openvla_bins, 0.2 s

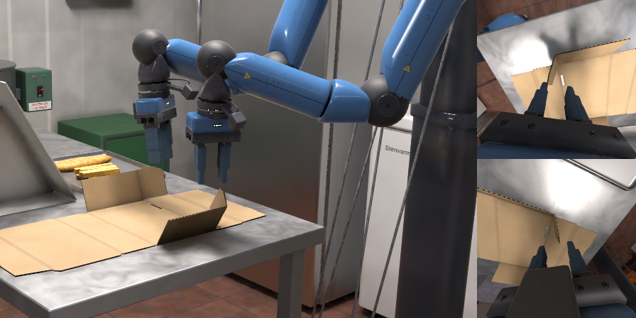R -163 -8 1663, 7 98 18, 32 -20 93, 42. L -53 33 1528, -6 95 29, -94 5 -34, 35. Base. Camera 512, 4 -97 -25

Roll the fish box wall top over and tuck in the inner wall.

142 123 130 125 65 120 191 120 127 115 126 159 136 202 128 128 128
